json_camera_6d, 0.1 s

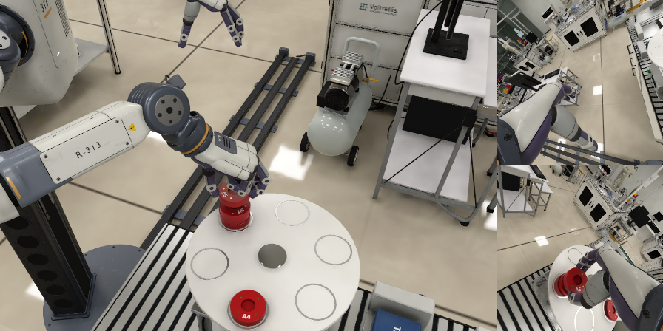R -24 42 779, 0 72 69, 100 -7 6, 50, tips 15 12 124, 24 77 125, 7 77 125, -11 42 56, -22 42 51. L -81 -262 938, 0 72 69, -100 7 -7, 96, tips 15 12 123, 21 -106 124, 4 -106 125, -13 -107 122, -28 -104 102. Base. Camera 1746, 0 -72 -69
{"right": {"position": [-0.024, 0.042, 0.779], "rotation": [-0.094, -0.686, 0.721, 0.996, -0.068, 0.064], "gripper": 0.050, "thumb": [0.015, 0.012, 0.124], "index": [0.024, 0.077, 0.125], "middle": [0.007, 0.077, 0.125], "ring": [-0.011, 0.042, 0.056], "little": [-0.022, 0.042, 0.051]}, "left": {"position": [-0.081, -0.262, 0.938], "rotation": [0.095, 0.686, -0.721, -0.995, 0.068, -0.066], "gripper": 0.096, "thumb": [0.015, 0.012, 0.123], "index": [0.021, -0.106, 0.124], "middle": [0.004, -0.106, 0.125], "ring": [-0.013, -0.107, 0.122], "little": [-0.028, -0.104, 0.102]}, "base": [0.000, 0.000, 0.000]}

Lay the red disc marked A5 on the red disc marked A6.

{"right": {"position": [-0.024, 0.045, 0.782], "rotation": [-0.093, -0.687, 0.721, 0.996, -0.068, 0.064], "gripper": 0.035, "thumb": [0.016, 0.027, 0.123], "index": [0.023, 0.069, 0.124], "middle": [0.006, 0.068, 0.123], "ring": [-0.011, 0.043, 0.056], "little": [-0.021, 0.041, 0.052]}, "left": {"position": [-0.081, -0.262, 0.938], "rotation": [0.095, 0.686, -0.721, -0.995, 0.068, -0.066], "gripper": 0.096, "thumb": [0.015, 0.012, 0.123], "index": [0.021, -0.106, 0.124], "middle": [0.004, -0.106, 0.125], "ring": [-0.013, -0.107, 0.122], "little": [-0.028, -0.104, 0.102]}, "base": [0.000, 0.000, 0.000]}
